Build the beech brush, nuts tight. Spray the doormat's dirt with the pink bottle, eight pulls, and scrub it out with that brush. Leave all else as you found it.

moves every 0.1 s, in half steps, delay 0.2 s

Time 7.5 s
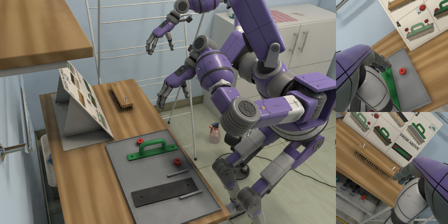C535 R495652594500600500412500453096t515488623i521606624m504606625r487607622e587589617 L509655491500600500588500547096t515512623i521394624m504394625r487393622e558634438

hold
R500496500 L500496500
R500486500e503488501 L500486500e503488501
R501474502e503472501 L501472502e503474503
R501462502e503458501 L501460502e506464504
R500454500e502452499 L501452502e507460506
R500446500e503450497 L500448500e505458506
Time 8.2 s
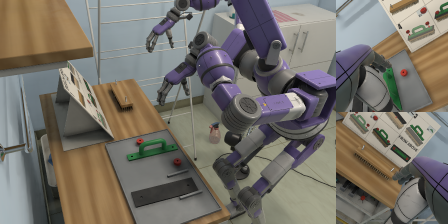C535 R496646594500600500412500453096t515488623i521606624m504606625r487607622e587584617 L510649492500600500588500547096t515512623i521394624m504394625r487393622e559629439

R500452500e504454498 L500454500e504462505
R500456500e502456499 L499458498498500501500e506462504
R500460500498500501500e501458502 L500458500e506464504
R500458500e503456501 L500456500e506462504
R500458500e500456500 L502458499e505462502
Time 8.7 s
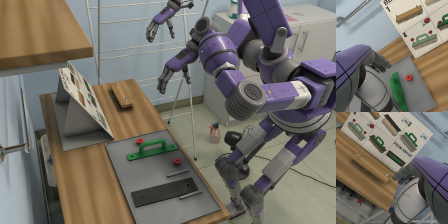C535 R495634594499600500412499453096t515488623i521606624m504606625r487607622e588572617 L510636492500600499588501547096t515512623i521394624m504394625r487393622e560618440

R500456500e500456500 L500456500e505462502
R500456500e500454500 L500456500e506460504
R500456500e499454498 L500456500e506460504
R500456500e499454498 L500454500e506460504
R500456500e499454498 L500456500e504462505
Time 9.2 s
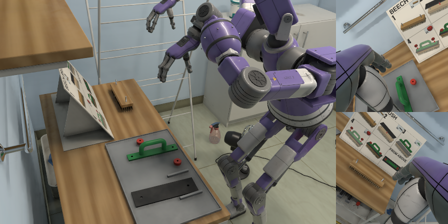C535 R496622594499600499412499453096t515488623i521606624m504606625r487607622e588560617 L510625492500600499588501547096t515512623i521394624m504394625r487393622e561608441

R500458500e500454500 L500460500e506464504
R500460500e499454498 L500460500e506466504
R499462498e497454499 L500462500e506468504
R499470498e494454501 L497472499e508472503
R497482499502500499500e492462502 L497484499502500499500e507480501
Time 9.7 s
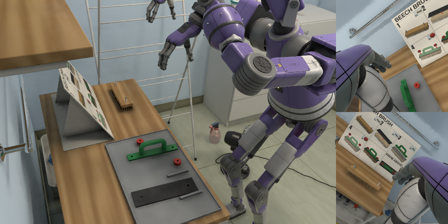C535 R496612594499600499412499453096t515488623i521606624m504606625r487607622e588550617 L510615492500600499588501547096t515512623i521394624m504394625r487393622e562600442

Re494480501
L500502500
hold
hold
hold
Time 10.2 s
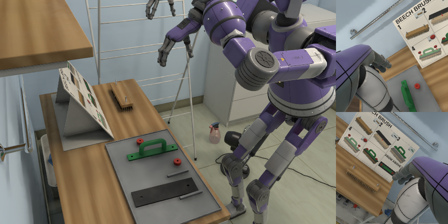C535 R495610594500600500412500453096t515488623i521606624m504606625r487607622e586543617 L509613491500600500588500547096t515512623i521394624m504394625r487393622e564596443

hold
R499502498498498501500
R494506492497494503500
R485510483496490506500
R477516473496486511500e479514512
R471522465493482514500e473520517
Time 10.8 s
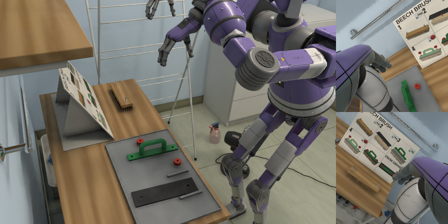C535 R495610593499600499413498451096t515488623i521606624m504606625r487607622e586544618 L510612491500600500588500547096t515512623i521394624m504394625r487393622e564596443

R466526454491476518500e465532525
R462528447490474522500e460542532
R458532438488474527500e454550534
R456530430487474530500e450558534
R458530423487476533500e446568532
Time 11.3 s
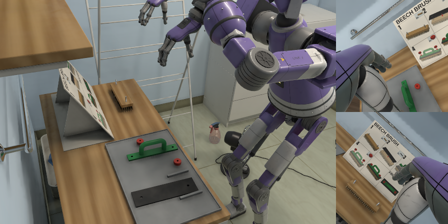C535 R486616583486599492424484437096t515488623i521606624m504606625r487607622e578551623 L510612491500600500588500547096t515512623i521394624m504394625r487393622e563596443

R456530415485476538500e441578530
R457526412484480541500e437586525
R458524409484486542500
R462522408485492540500
R467518410487496539500
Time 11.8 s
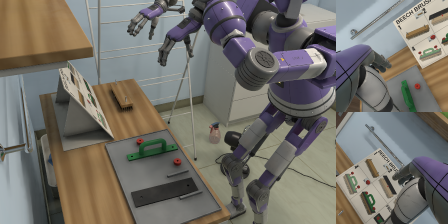C535 R474623562461588475448456427096t515488623i521606624m504606625r487607622e563568631 L510612492500600500588500547096t515512623i521394624m504394625r487393622e563596443

R471518414488502536500e440616495
R474516420489508534500e445622486
R476516425493514528500e444620471
R480518432496520520500e452618463
R482518442498522510500e458610451
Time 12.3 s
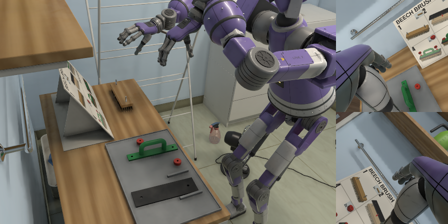C535 R464628537433565466468433433096t515488623i521606624m504606625r487607622e544603629 L510612492500600500588500547096t515512623i521394624m504394625r487393622e563596443

R484528450501524502500e466610445
R487534458504522494500e472602440
R495544460508520483500e479596435
R499550465511518475500e483588431
R504554471512514468500e489578428
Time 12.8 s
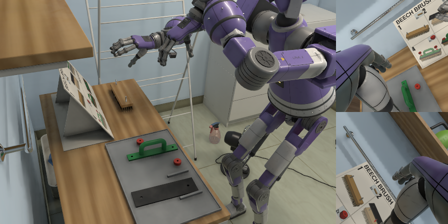C535 R459634524425563478459431440096t515488623i521606624m504606625r487607622e537626618 L510612492500600500588500547096t515512623i521394624m504394625r487393622e563596443

R510562478512510459500e494572430
R517564483511506453500e499562432
R524560489509500452500e502550437
R529556491506496451500e503542446
R534550493504492452500e502534453
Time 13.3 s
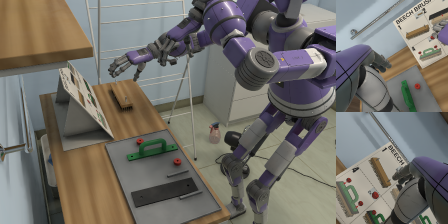C535 R462649518448585493434455440096t515488623i521606624m504606625r487607622e534645600 L510612492500600500588500547096t515512623i521394624m504394625r487393622e563596443

R532536494501490460500e504524461
R530526493500490467500e504518470
R525520493500492476500e502514475
R517512494500494485500e501510484
R510504498500496491500e500504491
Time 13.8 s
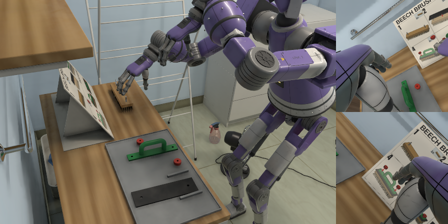C535 R472662516485599493427484434096t515488623i521606624m504606625r487607622e535654588 L510612492500600500588500547096t515512623i521394624m504394625r487393622e563596443

hold
hold
hold
B501499499
B503496495
B507490489
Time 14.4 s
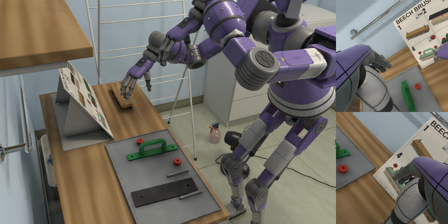C535 R474663515493599493428490431096t515488623i521606624m504606625r487607622e535655586 L510612492500600500588500547096t515512623i521394624m504394625r487393622e563596443

B513484481
B517478474
R496504502 B521472468
B524468463
B526465460
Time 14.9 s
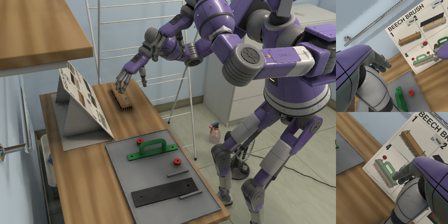C535 R465663529492599494424490436096t515488623i521606624m504606625r487607622e529655598 L499612503500600500591500541096t515512623i521394624m504394625r487393622e547596453

B527463458
B527462457
B527462456
B526464458
B523468463
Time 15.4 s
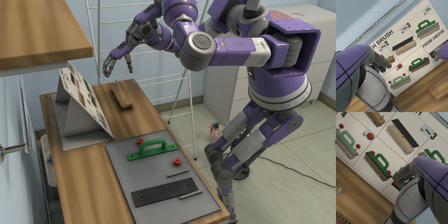C535 R448663560491599495416490447096t515488623i521606624m504606625r487607622e522655617 L478612529500600500596500529096t515512623i521394624m504394625r487393622e521596471

B521472467
B518477472
B514482479
B509489487
B503495494
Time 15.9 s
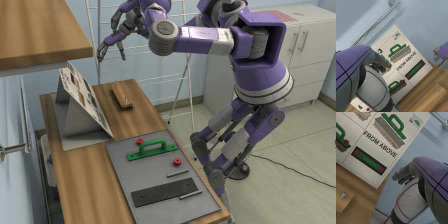C535 R436664592491599496410490458096t515488623i521606624m504606625r487607622e516655639 L461612558500600500599500516096t515512623i521394624m504394625r487393622e496596495

hold
hold
hold
hold
hold
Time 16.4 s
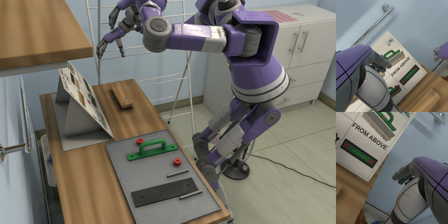C535 R434663598490599496409490460096t515488623i521606624m504606625r487607622e516655643 L459612564500600500599500513096t515512623i521394624m504394625r487393622e492596499

hold
hold
Li499500500m500505500r500501500
Li497500500m500529496r500518501
Li496500500m501554477r501548490
Li495500500m502553460r502563461
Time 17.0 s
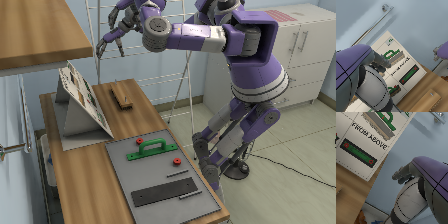C535 R434663598491599496409490461096t515488623i521606624m504606625r487607622e516655643 L459612564500600500599500513096t515512623i520394624m504403625r488398622e492596499

Lm502532455r502545449
hold
Lm500501489r501502480
Lm500500496r500500492
hold
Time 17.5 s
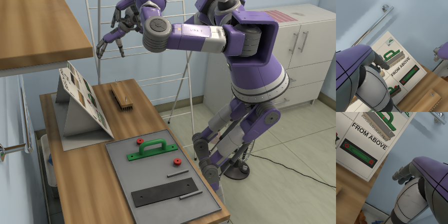C535 R434663598491599496409490461096t515488623i521606624m504606625r487607622e516655644 L459612564500600500599500513071t515512623i515395624m506456576r490460572e492596499

Lr500500498
hold
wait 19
L511518462500484500500t500498501i500506502e506490462
L524534423500468500500t500493502i500513502e516480424
L531542400500460500500t500488501i500516498e523474412
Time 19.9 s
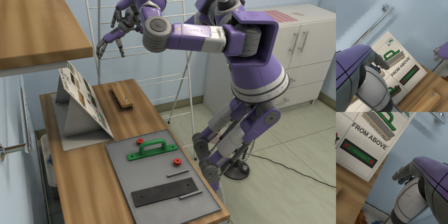C535 R434663598491599496409490461096t515488623i521606624m504606625r487607622e516655644 L459612564500600500599500514072t515512623i515395624m506456574r490460566e492596499

L530542402500460500500t500487501i500512496e527476417
L529542405499462498500t500490500e531478424
L527542406499462498500i500502496e535478424
L528542403499460498500t500499497e539474431
L528544403499460498500t500499497e542464434
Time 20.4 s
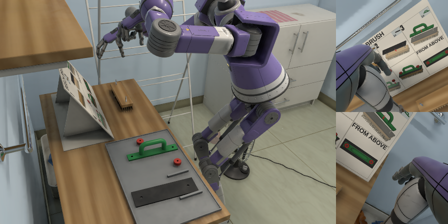C535 R434663598490599496409490461096t515488623i521606624m504606625r487607622e516655644 L467625536499600500587500550046t515496625i515413621m506456574r490460566e500589475

L529544405499460498500t500496493e549458440
L527542406500460500500t500495500i500504500e550462446
L527542406500460500500t500501501i500500499e551464452
L528542403499460498500t500499498i499500500e552466456
L529540405499462498500t498499496i500498500e552468460
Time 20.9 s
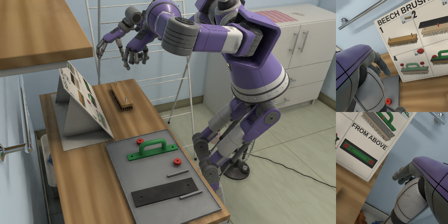C535 R434664598491599496409490460096t515488623i521606624m504606625r487607622e516655643 L474636511499600501563500578041t515493622i515416619m506456574r490460566e513580460

L531542404499462498500t499499496e550488459
L529540405498462501500t500500498e546512457
L527542406498460501500e545526455
L529544405499460498500e548532456
L530544402499460498500e552536456
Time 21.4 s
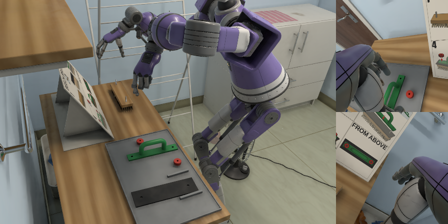C535 R434664598490599496409490460096t515488623i521606624m504606625r487607622e516655644 L481646489499600500536500593041t515492618i515414619m506456574r490460566e524578450

L529542405500462500500
L527542406498462501500
L527544406497462499500
L527544406497462499500
L527544406500462500500
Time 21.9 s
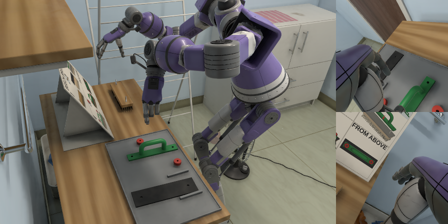C535 R434664598490599496409490460096t515488623i521606624m504606625r487607622e516655643 L489657464500600500501500600041t515492618i515414619m506456574r490460566e538587439

L528548403500462500500
L529552405498468501500
L530556407498476501500
L529560410498486501500
L527562410498494501500e540532492
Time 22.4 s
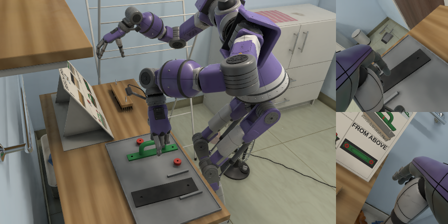C535 R434663598490599496409490460096t515488623i521606624m504606625r487607622e516655643 L497672436500600500468500595041t515492618i515414619m506456574r490460566e553597433

L525558420
L523552430
L514536454
L509524472
hold
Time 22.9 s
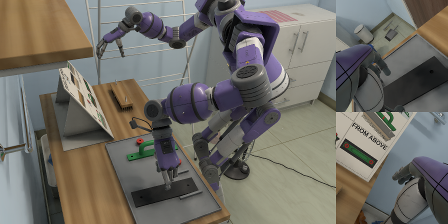C535 R434663598490599496409490460096t515488623i521606624m504606625r487607622e516655643 L503685418500600500465500594041t515492618i515414619m506456574r490460566e559603432

L501502497
hold
L500500500500498500500
hold
hold
L498514501500502500500
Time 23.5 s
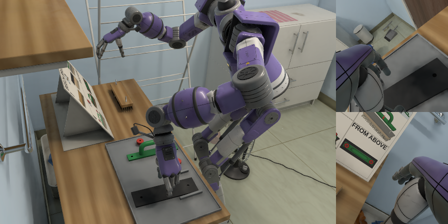C535 R434663598490599496409490461096t515488623i521606624m504606625r487607622e516655643 L503687416500600500465500594041t515492618i515414619m506456574r490460566e560603432

L499526503500504500500
L501530502
L500524500
L500518500
L500512500
